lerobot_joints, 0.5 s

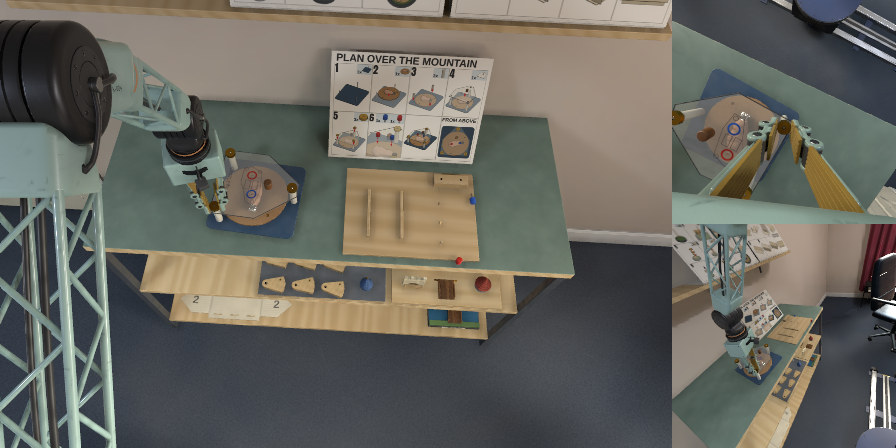R joints -3 50 100 0 30 167, 826 47 916, 0 0 -100, -28 96 0, 25. Torso joints 224. Base. Camera 219 -289 2021, 46 2 -89, 6 -100 1
{"j1.pos": -3.4, "j2.pos": 49.6, "j3.pos": 100.4, "j4.pos": 0.0, "j5.pos": 30.0, "j6.pos": 166.9, "grip.pos": 14, "t1.pos": 224.3, "forward.pos": 0.0, "left.pos": 0.0, "turn_left.pos": 0.0}

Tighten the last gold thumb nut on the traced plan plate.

{"j1.pos": -3.4, "j2.pos": 49.6, "j3.pos": 100.4, "j4.pos": 0.0, "j5.pos": 30.0, "j6.pos": 166.9, "grip.pos": 23, "t1.pos": 224.3, "forward.pos": 0.0, "left.pos": 0.2, "turn_left.pos": 0.0}
